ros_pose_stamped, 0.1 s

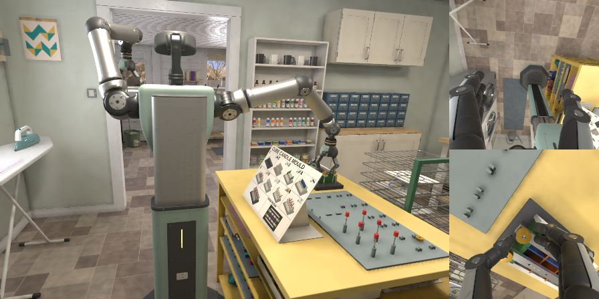R 87 -819 946, 2 2 -100, 74 67 3, 33, tips 0 -26 145, 23 25 146, 0 25 147, -23 100 131. L 507 224 1362, 0 0 -100, 0 -100 0, 126, tips 0 76 145, 23 -74 147, 0 -74 147, -23 -74 147. Base. Camera -1130 69 1432, 93 -24 -26, -24 -97 3
right_pose: {position: {x: 0.0869, y: -0.8193, z: 0.9455}, orientation: {x: 0.406, y: 0.914, z: 0.012, w: 0.005}}
right_gripper: {position: 0.0333}
right_thumb: {thumb_x: 0.0000, thumb_y: -0.0264, thumb_z: 0.1449}
right_index: {index_x: 0.0230, index_y: 0.0246, index_z: 0.1462}
right_middle: {middle_x: 0.0000, middle_y: 0.0246, middle_z: 0.1467}
right_ring: {ring_x: -0.0230, ring_y: 0.1005, ring_z: 0.1312}
left_pose: {position: {x: 0.5074, y: 0.2244, z: 1.3618}, orientation: {x: -1.000, y: 0.000, z: 0.000, w: 0.001}}
left_gripper: {position: 0.1261}
left_thumb: {thumb_x: 0.0000, thumb_y: 0.0757, thumb_z: 0.1449}
left_index: {index_x: 0.0230, index_y: -0.0741, index_z: 0.1465}
left_middle: {middle_x: 0.0000, middle_y: -0.0741, middle_z: 0.1465}
left_ring: {ring_x: -0.0230, ring_y: -0.0741, ring_z: 0.1465}
base: {forward: 0.0000, left: 0.0000, turn_left: 0.000}

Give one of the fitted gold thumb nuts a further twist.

right_pose: {position: {x: 0.0867, y: -0.8199, z: 0.9450}, orientation: {x: 0.407, y: 0.913, z: 0.011, w: 0.005}}
right_gripper: {position: 0.0165}
right_thumb: {thumb_x: 0.0000, thumb_y: -0.0164, thumb_z: 0.1449}
right_index: {index_x: 0.0230, index_y: 0.0146, index_z: 0.1462}
right_middle: {middle_x: 0.0000, middle_y: 0.0146, middle_z: 0.1467}
right_ring: {ring_x: -0.0230, ring_y: 0.1031, ring_z: 0.1295}
left_pose: {position: {x: 0.5078, y: 0.2246, z: 1.3616}, orientation: {x: -1.000, y: 0.000, z: 0.000, w: 0.001}}
base: {forward: -0.0001, left: 0.0000, turn_left: 0.000}
